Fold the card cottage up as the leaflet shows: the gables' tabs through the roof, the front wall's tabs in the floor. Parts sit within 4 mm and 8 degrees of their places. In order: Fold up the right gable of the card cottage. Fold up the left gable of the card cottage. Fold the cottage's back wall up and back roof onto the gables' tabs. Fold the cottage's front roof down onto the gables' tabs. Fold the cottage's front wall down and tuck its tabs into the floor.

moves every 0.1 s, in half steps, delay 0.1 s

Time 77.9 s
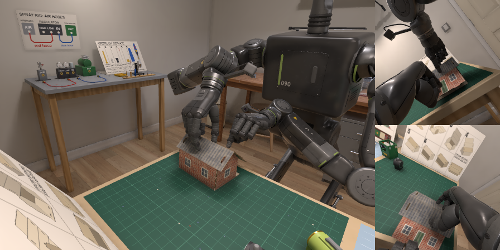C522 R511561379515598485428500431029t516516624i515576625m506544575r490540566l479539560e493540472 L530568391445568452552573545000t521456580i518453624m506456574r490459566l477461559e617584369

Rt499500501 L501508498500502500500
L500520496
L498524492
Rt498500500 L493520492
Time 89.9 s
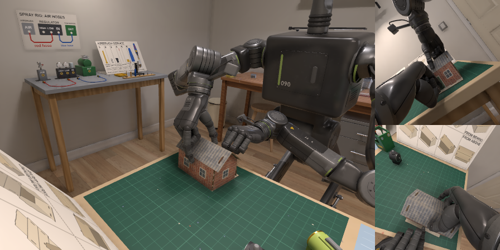C522 R510564376537593498428528436046t515506625i515591626m506545565r490542558l479541553e494539467 L524576386442568455553573543000t521456580i517452624m506456574r490459566l477461559e620582365

R499494497509500489500t500505500i500491500m500500502 L503510502
R501494498509500489500t501511500i501487500m500500499r500501499l500500499 L502512501i499496501
R500494500t500496500i500501500m500500505r500500502l500500502
hold
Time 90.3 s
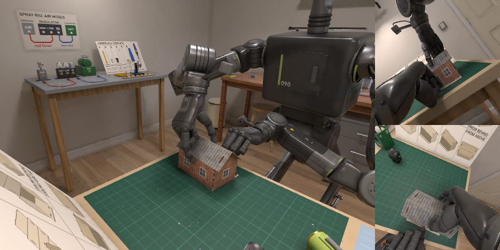C522 R510564376543590503430536438043t515509625i515589625m506544569r490541561l479540555e495538464 L525577386442568455553573542000t521456580i517452625m506456574r490459566l477461559e621583365

Rt500492500
Rt500496500r500500502l500500502
Rt500499500r500500502
Rt500501500i500498500
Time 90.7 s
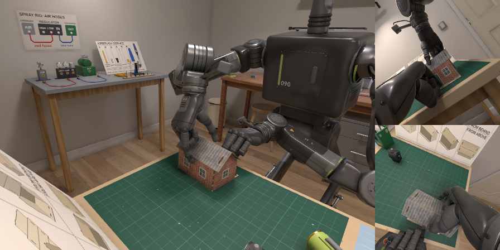C522 R509563376544590504431537438051t515502625i515592625m506544574r490541563l479540558e495538463 L524578386442568455553573542000t521456580i517451625m506456574r490459566l477461559e621583365

Rr500500502l500499501 L499498497
L499496497i499497501
Ri500498500 L498494496
Ri500497500
hold
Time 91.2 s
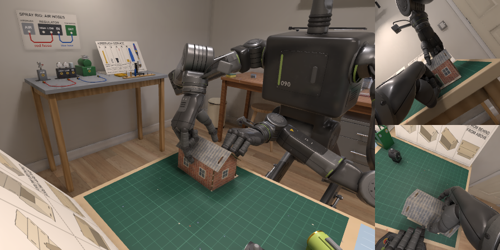C522 R509563376544590504431537438050t515503625i515592625m506544574r490541566l478539559e495538463 L524578386443568455553573542000t521456580i517452625m506456574r490459566l477461559e621583365

Ri500496500
hold
hold
Ri500496501 L498498499
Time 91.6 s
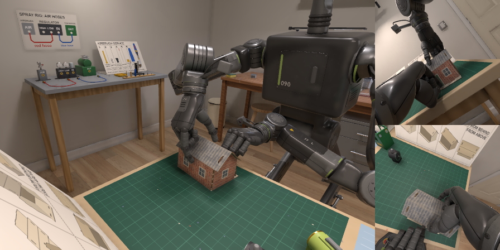C522 R509563376544590504431537438050t515503625i515591625m506544574r490541566l478539559e495538463 L524577385442568455553573542000t521456580i517452625m506456574r490459566l477461559e621583365

L498496499
L498496499
hold
Ri500495501
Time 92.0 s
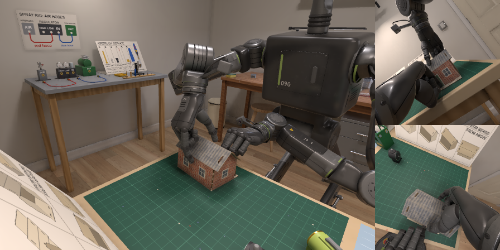C522 R509563376544590504430537438050t515503625i515591625m506544574r490541566l478539559e495538463 L524577385442568455553573543000t521456580i517453624m506456574r490459566l477461559e621583365

L500498500
hold
Ri500494500
L498498499i499495501
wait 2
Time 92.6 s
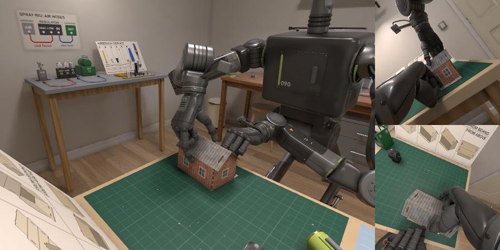C522 R509563376544590504430537438049t515503625i515590625m506544574r490541566l478539559e495538463 L524577385442568455553573543000t521456580i517453624m506456574r490459566l477461559e620583365

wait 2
Li498493502
hold
Li498492502
Ri501496500
hold
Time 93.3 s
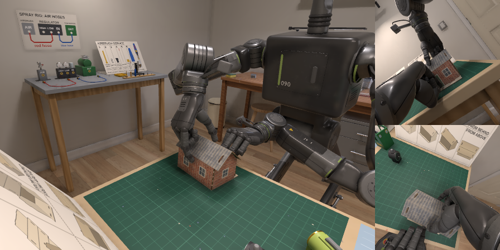C522 R509563376544590504430537438049t515503625i515590625m506544574r490541566l478539559e495538463 L523577385442568455553573543000t521456580i517453624m506456574r490459566l477461559e620583365

L501496498i498491502
hold
Ri500497501
Li498491502
Ri499497501 Li498490502
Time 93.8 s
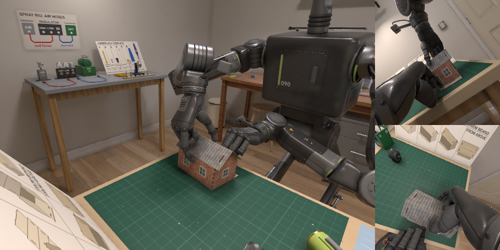C522 R509563376544590504430537438049t515503625i516590625m506544574r490541566l478539559e495538463 L523577385442568455553573543000t521456580i517453624m506456574r490459566l477461559e620583365

hold
hold
Ri500496500
hold
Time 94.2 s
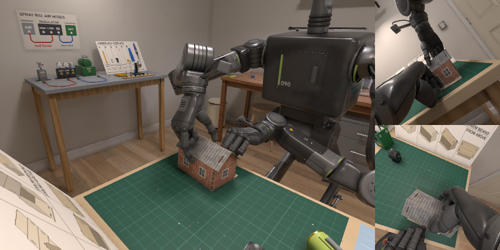C522 R509563376544590504430537438049t515503625i515591626m506544574r490541566l478539559e495538463 L523577385442568455553573543000t521456580i517452625m506456574r490459566l477461559e620583365

hold
Ri500496500
Li498491502
hold
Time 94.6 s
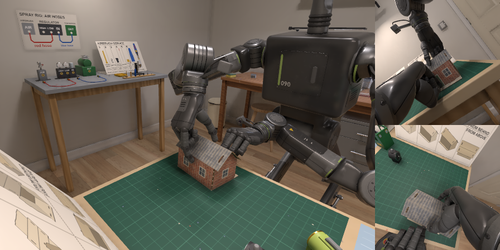C522 R509563376544590504430537438049t515503625i515590625m506544574r490541566l478539559e495538463 L523577385442568455553573543000t521456580i517452625m506456574r490459566l477461559e620583365

hold
hold
L500498500
hold
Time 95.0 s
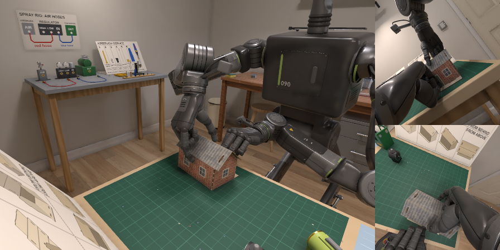C522 R509563376544590504431537438049t515503625i515589625m506544574r490541566l478539559e495538463 L523577385442568455553573543000t521456580i517451625m506456574r490459566l477461559e620583365

hold
hold
R503504502498500503500i500498501
R505510503493500508500
R507510504492500509500
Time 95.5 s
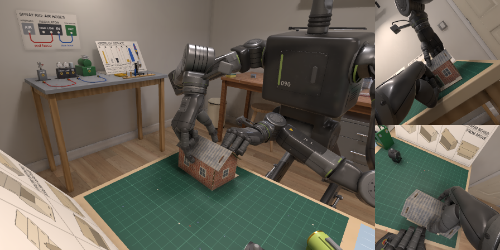C522 R510564376543590503430535438049t515503625i515590626m506544574r490541566l478539559e495538464 L523577385442568455553573543000t521456580i517450625m506456574r490459566l477461559e620583365

R504508505493500508500i501497500
R505508503496500507500
R503506502497500505500
R503506502 L502500501
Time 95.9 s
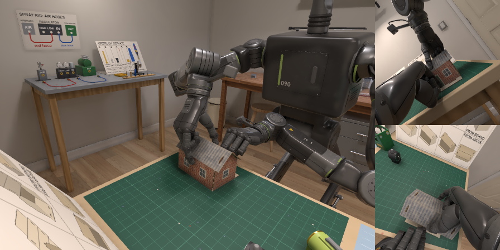C522 R510566376537593499428528436050t515502624i515590625m506544574r490541566l478539559e494540466 L523577385442568455553573542000t521456580i517450625m506456574r490459566l477461559e620583365

Rt499502500i500498500
Rm500500501
Rt499503500
Rm500500502
R503506502
R503508502t499504500
R503512502i499499500
Rm500500503
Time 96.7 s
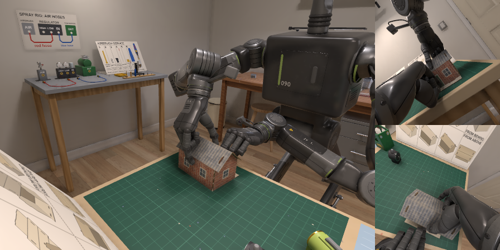C522 R510566376537593498428528436050t515502624i515590625m506543573r490541566l478539559e495540466 L523577385442568455553573542000t521456580i517450625m506456574r490459566l477461559e620583365

R503512502
Rt499505500r500499500
hold
Rt498506501m499500504
Rm499500505r499500500
Rt498507501 Li499494501
hold
Rt498508501i500500501m500501505
R503514502
R503516502t498508500i501499500r501500500
R502518504
R502520504t498509500
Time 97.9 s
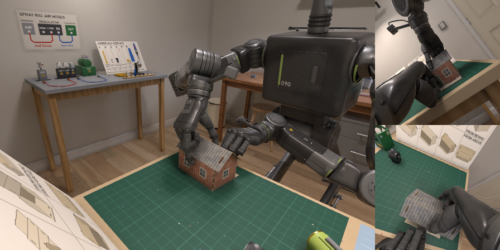C522 R510566376537593499428528436050t515502625i514591626m506543573r489540566l478539559e495540466 L524577385442568455553573542000t521456580i517450625m506456574r490459566l477461559e620583365

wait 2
Rt498510500m500501506
Rr499500501 Li499495501
hold
Rt498511500m500501506
Rt498511501
R502514504 L507496504
R502506504 L517494514
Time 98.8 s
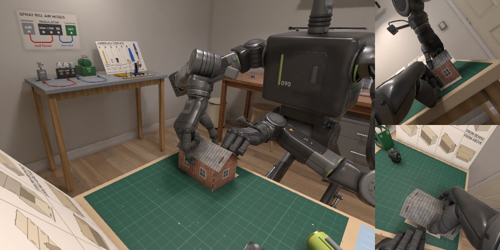C522 R510566376537593499428528436050t515502624i515590625m506543573r490540566l478539559e495540466 L524577385442568455553573542000t521456580i517449625m506456574r490459566l477461559e620583365

R503498502t498511500m500501506 L531488530502498497500i500501500e504508514
R502488501t498511500i499499500 L546480545504496493500i500502499e494514531
R500470500m500500504 L555470557507492492500i500502499e486520548
R498450499m500500502 L558468563508490491500e493530577
